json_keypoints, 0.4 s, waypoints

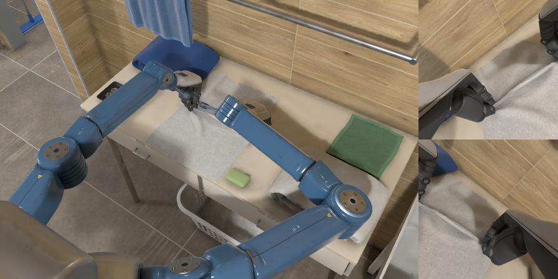R 713 -524 899, 1 0 -100, 71 -71 1, 0, tips 23 60 173, 29 77 176, 6 80 176, -17 79 173, -39 82 155. L 890 -345 902, -1 1 -100, -71 71 1, 0, tips 21 -56 178, 30 -74 179, 6 -71 178, -18 -70 173, -39 -73 155. Camera -199 -312 2051, 62 -5 -79, -16 -98 -7
{"right": {"points": [711.7, -524.3, 1019.1, 705.9, -516.9, 899.1, 720.1, -531.0, 899.2], "thumb": [22.8, 59.6, 173.2], "index": [29.2, 77.3, 175.9], "middle": [5.9, 80.1, 176.0], "ring": [-17.4, 78.8, 172.5], "little": [-39.2, 81.6, 155.4]}, "left": {"points": [891.1, -345.7, 1021.7, 883.3, -337.7, 901.8, 897.4, -351.9, 901.6], "thumb": [21.1, -55.5, 177.6], "index": [30.2, -73.9, 179.1], "middle": [5.8, -71.4, 177.5], "ring": [-18.2, -70.4, 173.0], "little": [-39.4, -73.0, 155.3]}}

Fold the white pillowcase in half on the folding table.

{"right": {"points": [712.0, -524.7, 1018.3, 705.7, -517.2, 898.2, 719.8, -531.4, 898.3], "thumb": [22.8, 67.5, 171.2], "index": [29.3, 72.7, 174.9], "middle": [5.9, 77.2, 175.9], "ring": [-17.4, 76.9, 172.5], "little": [-39.2, 79.7, 155.4]}, "left": {"points": [892.0, -347.3, 1020.5, 884.6, -339.0, 900.6, 898.7, -353.1, 900.4], "thumb": [23.1, -78.5, 169.6], "index": [28.4, -59.3, 174.1], "middle": [5.8, -67.8, 175.5], "ring": [-18.2, -70.3, 173.0], "little": [-39.3, -72.9, 155.3]}}
